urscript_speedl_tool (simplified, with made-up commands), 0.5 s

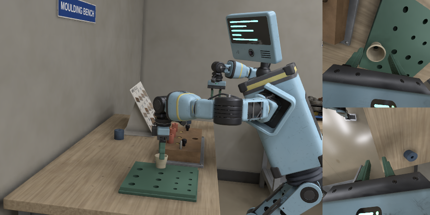R 368 348 2126, 1 100 0, -98 1 20, 33. L 28 459 1344, 0 100 0, 4 0 -100, 72. Base. Camera 519, 1 19 98, 100 -6 0

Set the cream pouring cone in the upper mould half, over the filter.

right: speedl(in_tool([0.000, 0.000, 0.000, 0.00, 0.00, 0.00]), a=5)
right: rq_move(177)
left: speedl(in_tool([0.000, 0.001, 0.032, 0.00, 0.00, 0.00]), a=5)
left: rq_move(88)
set_base([0.000, 0.000, 0.000])
